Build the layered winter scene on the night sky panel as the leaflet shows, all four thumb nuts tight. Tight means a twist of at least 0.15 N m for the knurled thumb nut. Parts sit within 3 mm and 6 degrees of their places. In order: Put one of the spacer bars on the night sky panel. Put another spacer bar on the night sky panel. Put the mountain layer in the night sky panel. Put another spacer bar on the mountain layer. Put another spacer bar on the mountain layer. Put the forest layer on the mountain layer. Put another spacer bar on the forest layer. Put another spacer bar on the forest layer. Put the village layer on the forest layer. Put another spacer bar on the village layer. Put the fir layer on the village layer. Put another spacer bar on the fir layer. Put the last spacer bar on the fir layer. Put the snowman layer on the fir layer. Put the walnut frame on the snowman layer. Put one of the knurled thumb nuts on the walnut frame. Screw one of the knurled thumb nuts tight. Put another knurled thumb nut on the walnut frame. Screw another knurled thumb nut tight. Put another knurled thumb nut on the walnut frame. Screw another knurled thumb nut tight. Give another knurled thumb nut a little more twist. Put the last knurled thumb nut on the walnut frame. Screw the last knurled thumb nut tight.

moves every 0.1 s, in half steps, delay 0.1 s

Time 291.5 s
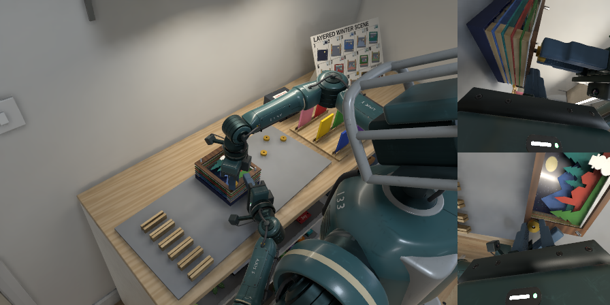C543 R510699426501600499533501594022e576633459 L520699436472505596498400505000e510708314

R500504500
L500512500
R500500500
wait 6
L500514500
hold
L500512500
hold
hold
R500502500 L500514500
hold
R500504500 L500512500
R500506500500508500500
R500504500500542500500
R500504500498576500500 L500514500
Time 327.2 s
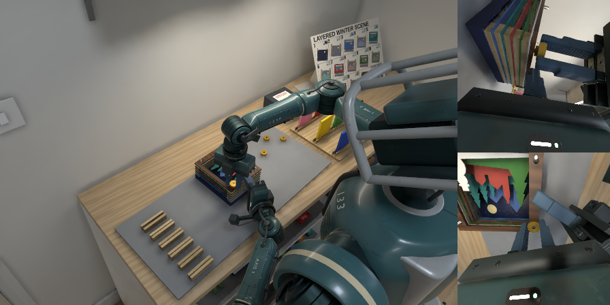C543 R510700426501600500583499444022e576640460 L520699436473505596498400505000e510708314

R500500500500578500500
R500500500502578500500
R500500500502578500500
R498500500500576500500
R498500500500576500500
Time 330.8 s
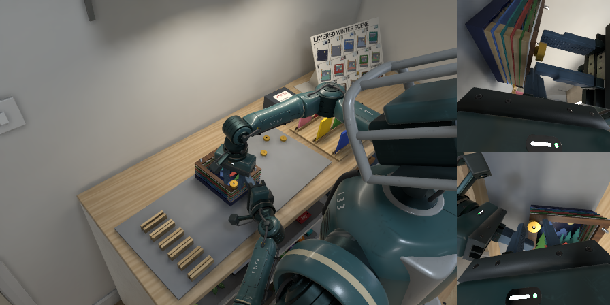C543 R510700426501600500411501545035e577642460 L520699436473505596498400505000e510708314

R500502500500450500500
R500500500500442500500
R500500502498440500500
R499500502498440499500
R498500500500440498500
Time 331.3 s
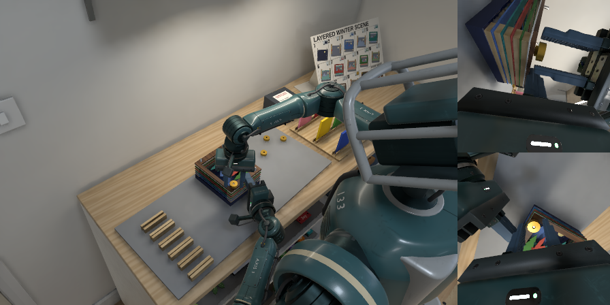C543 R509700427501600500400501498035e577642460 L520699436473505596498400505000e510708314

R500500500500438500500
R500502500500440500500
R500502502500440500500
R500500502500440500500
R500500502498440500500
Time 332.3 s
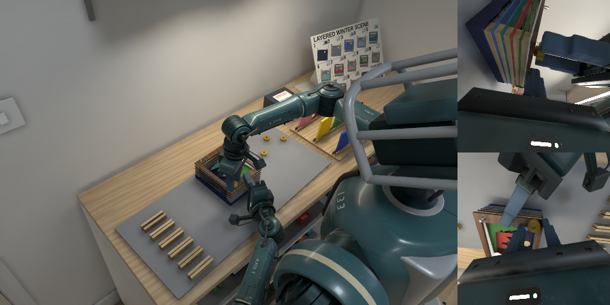C543 R509700426501600500463501407035e576642460 L520699436473505596498400505000e510708314

R500500500498440500500
R498500500498440500500
R498500500500440500500
R498502500500440500500
R500502502500440500500
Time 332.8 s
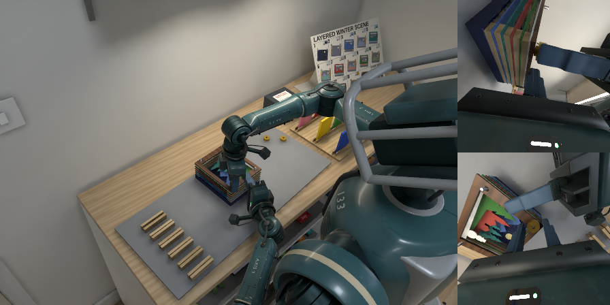C543 R509700426501600500520500402035e576641460 L520699436473505596498400505000e510708314

R500500502500440500500
R500500502500440500500
R500500502500440498500
R499500502500440498500
R498502500498440500500
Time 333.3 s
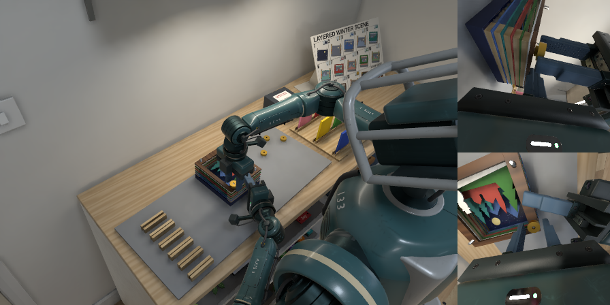C543 R510699426501600501570500429035e576641460 L520699436473505596498400505000e510708314

R500502500498446500500
R500500500500468500500
hold
hold
hold
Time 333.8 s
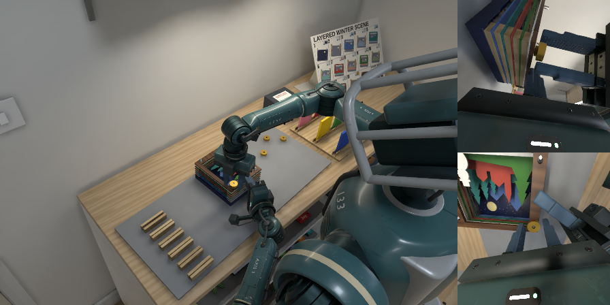C543 R510700426501600500589500454035e576641460 L520699436473505596498400505000e510708314

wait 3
R500502502500500500496
hold
R500502500500500500496
hold
R498500500500500500496
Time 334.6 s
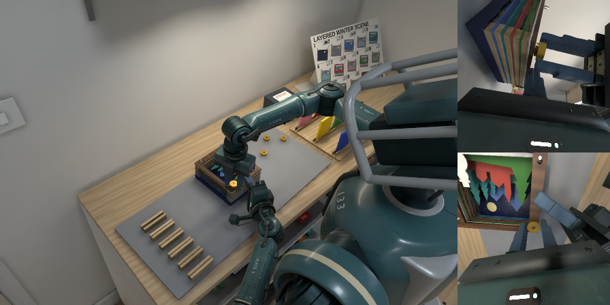C543 R510700426501600501589500454027e576641460 L520699436473505596498400505000e510708314

hold
R500500502500500500496
hold
hold
hold
R500500502500500498506
hold
R500500500500500500500
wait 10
R500500500500508500500
R498500500500536500500
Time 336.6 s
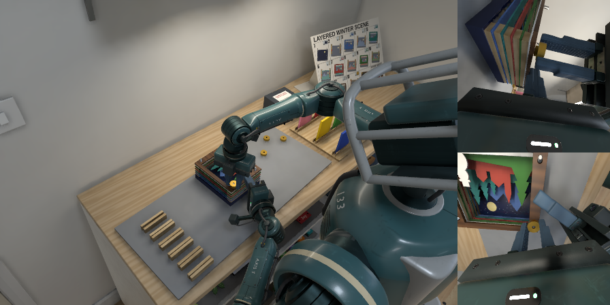C543 R510700426501600500589500454022e576641460 L520699436473505596498400505000e510708314

R498500500500564500500
R498500500500576500500
R499500502500578500500
R499500502500578500500
R499500502502578500500
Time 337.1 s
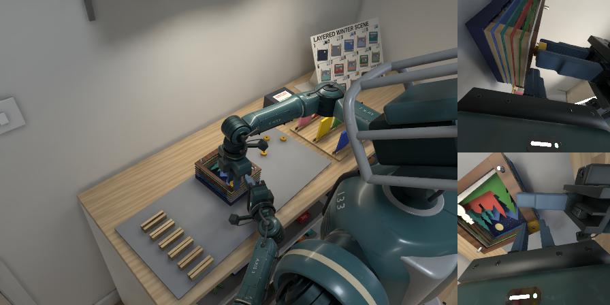C543 R509700426501600500545500410022e576642460 L520699436473505596498400505000e510708314

R499500502502578500500
R500500500502578500500
R500500502502578501500
R500500502500578502500
R500500502500578500500
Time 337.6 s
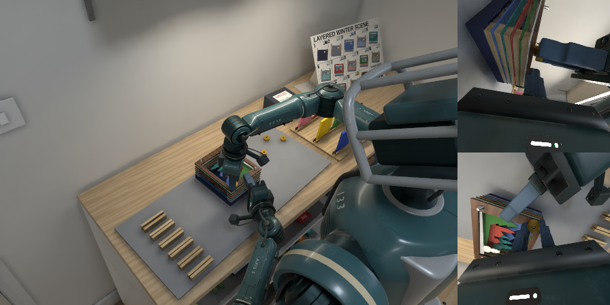C543 R509700426501600500472500404022e576642460 L520699436473505596498400505000e510708314

R500500500500578500500
R498500500500578500500
R500500500500578500500
R500500500502578500500
R500500500501578498500
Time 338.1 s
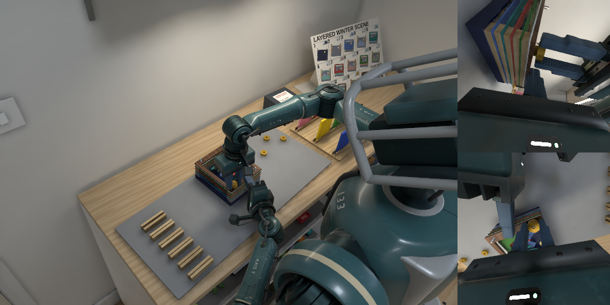C543 R509700426500600500414500449022e577643460 L520699436473505596498400505000e510708314

R500500500500578500500
R500500500500578500500
R500500500500578500500
R500500500500578500500
R500500500500570500500
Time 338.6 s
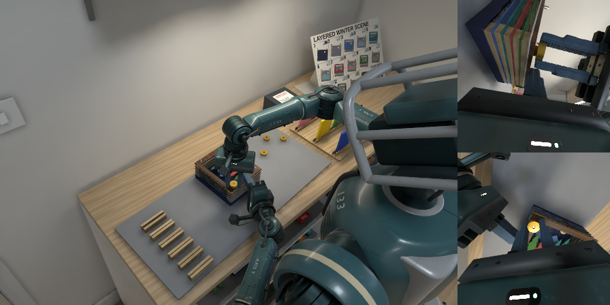C543 R509700427501600500402501522022e577644460 L520699436473505596498400505000e510708314

R500500500500540500500
hold
R500500500500502500500
hold
hold
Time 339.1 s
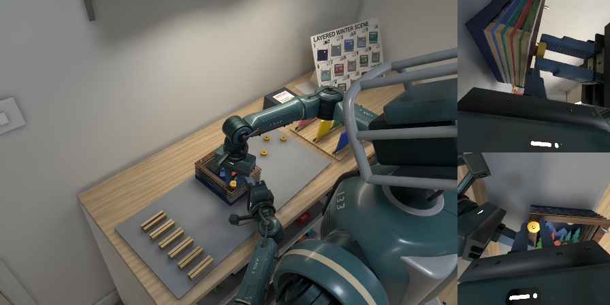C543 R510700427501600500411501546022e577645460 L520699436473505596498400505000e510708314

R500500500500500500515
R500500500500500500513
hold
hold
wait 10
R499502502500494500500
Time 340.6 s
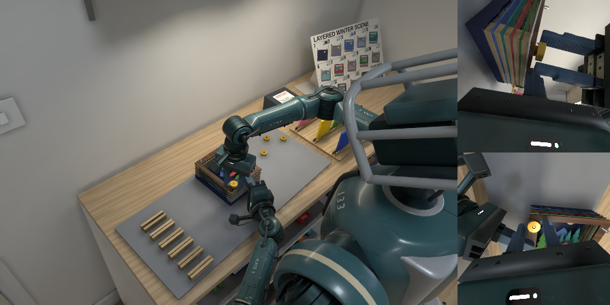C543 R510700426501600500411501546035e577645460 L520699436473505596498400505000e510708314

R499502502500472500500
R500500500500450500500
R500500500500442500500
R500502500500440500500
R498502500498438499500
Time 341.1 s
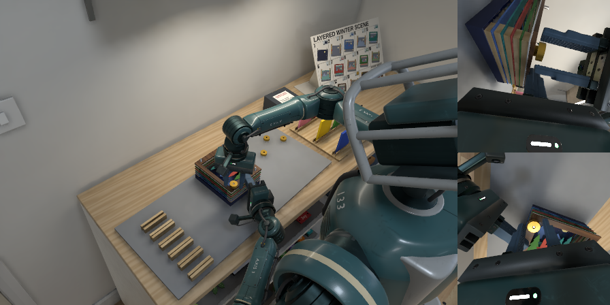C543 R509700426500600500401500515035e577645460 L520699436473505596498400505000e510708314

R498500500498440499500
R500500502500440500500
R500500502500440500500
R500502500500440500500
R500502500500440500500
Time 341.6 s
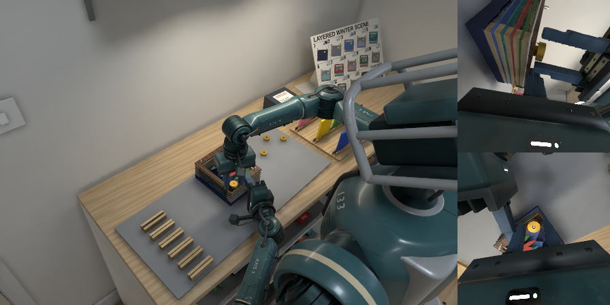C543 R509700426501600500409501458035e577644460 L520699436473505596498400505000e510708314

R500500500500440500500
R500500500498440500500
R500500500498440500500
R500500502500440500500
R499500502500440500500
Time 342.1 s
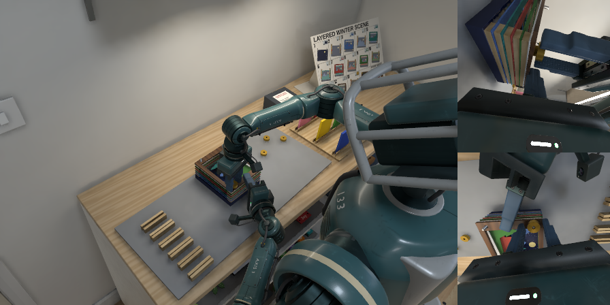C543 R509700426501600500447500415035e577644460 L520699436473505596498400505000e510708314

R498502500500440500500
R500502500500440500500
R500500500500440500500
R498500500500440500500
R498500500498440499500
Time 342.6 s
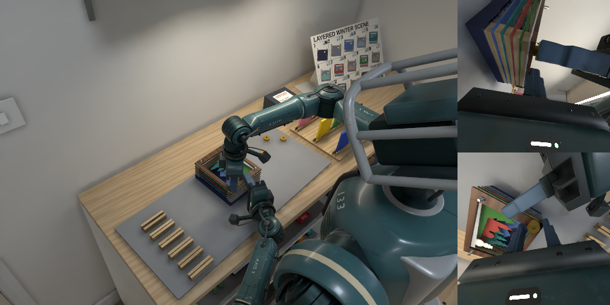C543 R509700426501600501502501400035e576643460 L520699436473505596498400505000e510708314

R499500502498438499500
R500500502500440500500
R500502500500440500500
R500502500500440500500
R500502502500440500500
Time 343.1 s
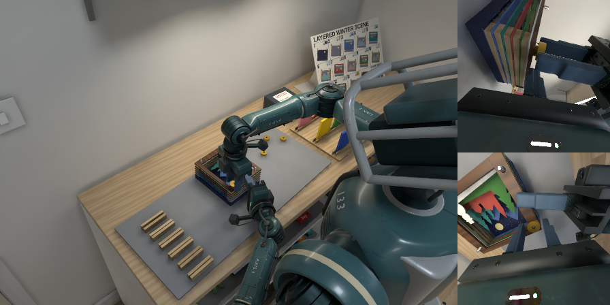C543 R509700426501600500557500418035e576643460 L520699436473505596498400505000e510708314

R500500502498440500500
R500500502498446500500
R498500500500468500500
hold
hold
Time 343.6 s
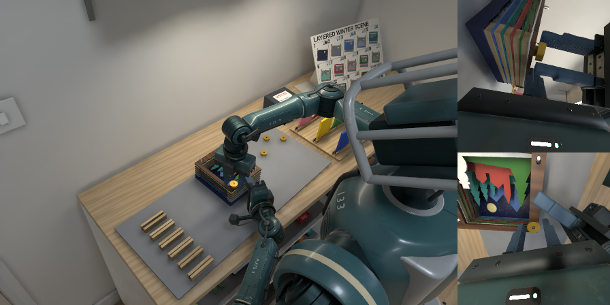C543 R510700426501600500589500454035e576642460 L520699436473505596498400505000e510708314

R500502502500500500500
hold
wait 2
R500500500500500500496
hold
R498500500500500500496
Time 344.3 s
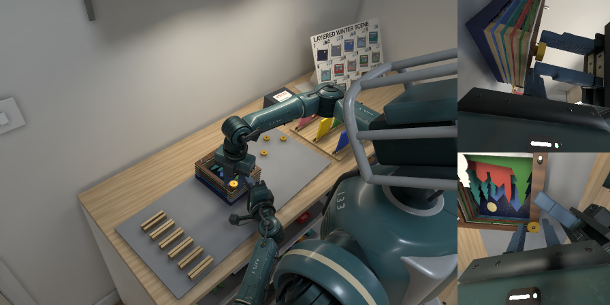C543 R510700426501600501589500454031e576642460 L520699436473505596498400505000e510708314

hold
R500502500500500500496
R500502502
R500500502500500498496
hold
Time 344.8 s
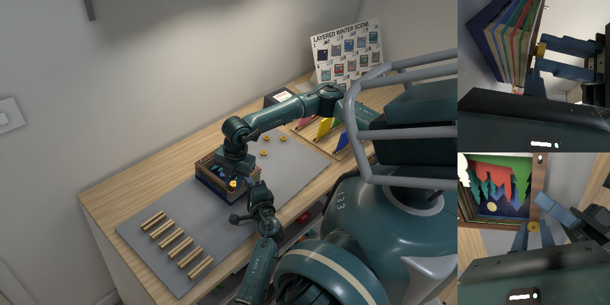C543 R510700426500600501589500454023e576642460 L520699436473505596498400505000e510708314

hold
hold
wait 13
R500500500500508500500
R500500500500536500500
R500500500500564500500
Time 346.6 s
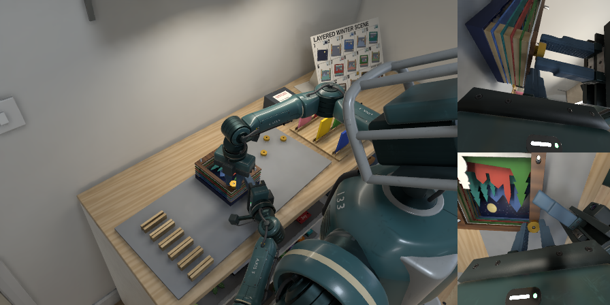C543 R510700426501600501586499449022e576642460 L520699436473505596498400505000e510708314

R500500500500576502500
R500500500500578502500
R500500500500578500500
R500500500500578500500
R500500500500578500500
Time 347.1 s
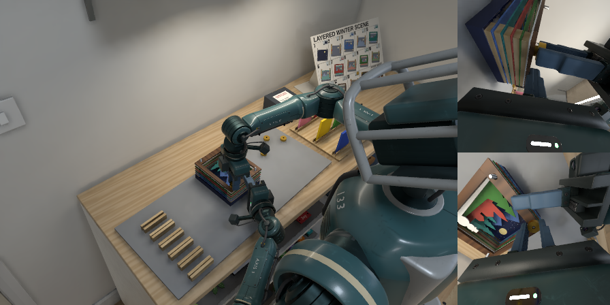C543 R509700426501600500530500405022e576643460 L520699436473505596498400505000e510708314

R500500500500578500500
R500500500500578500500
R500500500500578500500
R498500500500578500500
R498500500500574500500
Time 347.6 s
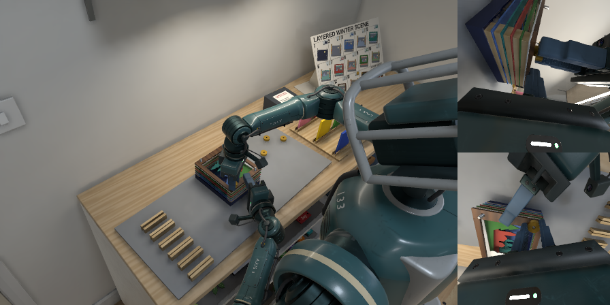C543 R509700426501600500458500409023e577644460 L520699436473505596498400505000e510708314

R500502500500554500500
R500502500500536500500
R498502500500528498500
R499502502500528498506
R500500500500526500500
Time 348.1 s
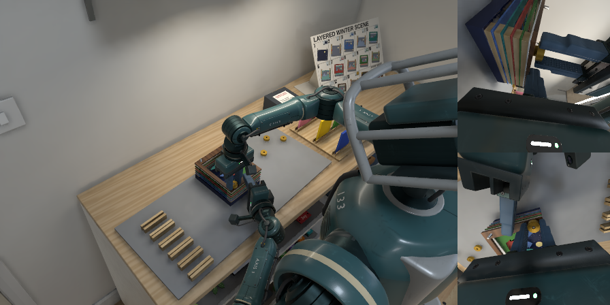C543 R509700426501600500424501435024e577645460 L520699436473505596498400505000e510708314

R500500500500526500500
R500500500500526500500
R499500502500526500500
R499500502500530500500
R499502502502550500506
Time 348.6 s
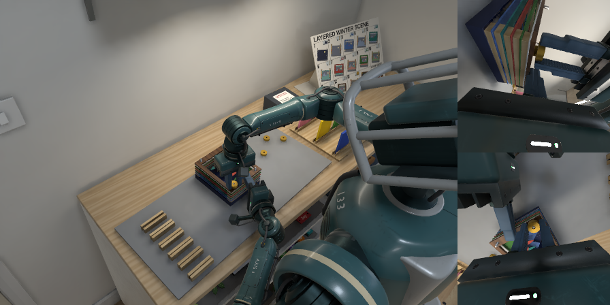C543 R509700426501600499410501457023e577645460 L520699436473505596498400505000e510708314

R500502500502568500500
R500502498500572500500
R500500500500554500506
R500500502500536500500
R500500502500528500500
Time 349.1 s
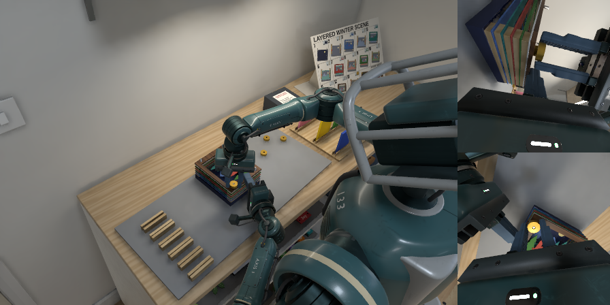C543 R509700426501600500400501508024e577646460 L520699436473505596498400505000e510708314

R500500502500526500500
R500502502500526500500
R500502500500526498500
R500502500500526498500
R500502500500524500506
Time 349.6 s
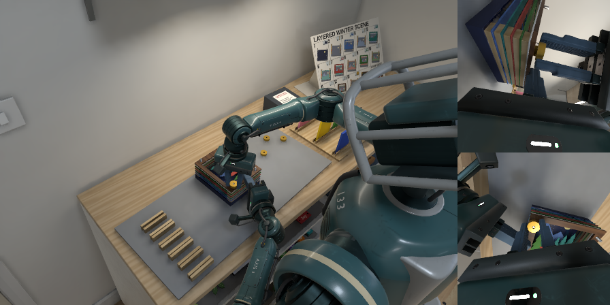C543 R510700426501600500406501534023e577647460 L520699436473505596498400505000e510708314

R500500500500522500500
R500500502500514500500
hold
hold
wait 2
R500500500500500500514
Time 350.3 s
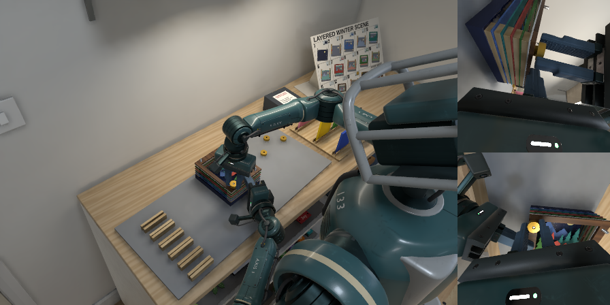C543 R510700426500600500411500545023e577647460 L520699436473505596498400505000e510708314

R500500500500500500513
hold
hold
hold
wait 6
R499502502500494500500
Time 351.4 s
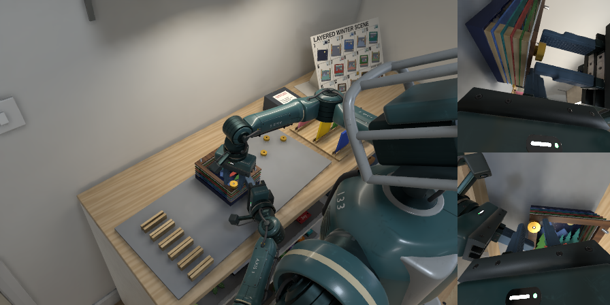C543 R510700426500600500411500545036e577647460 L520699436473505596498400505000e510708314

R499502502500472500500
R500500502500450500500
R500500500500440500500
R500502500500438500500
R499502502498440499500
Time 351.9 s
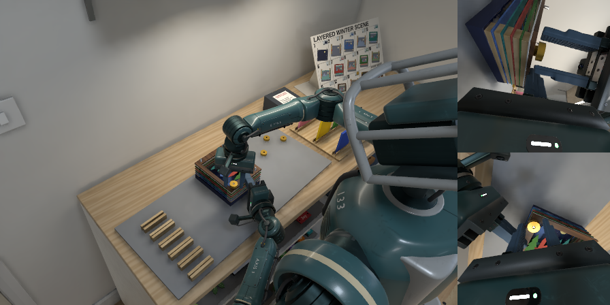C543 R509700426500600500400500508036e577646460 L520699436473505596498400505000e510708314

R499500502498440499500
R500500500500440500500
R500502500500440500500
R500502500500440500500
R500500500500440500500
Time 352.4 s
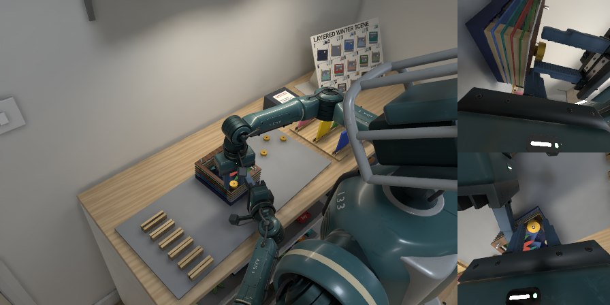C543 R509700426501600500412501452036e577646460 L520699436473505596498400505000e510708314

R500500500500440500500
R500500500498440500500
R500500502498440500500
R499500502500440500500
R499500502500440500500
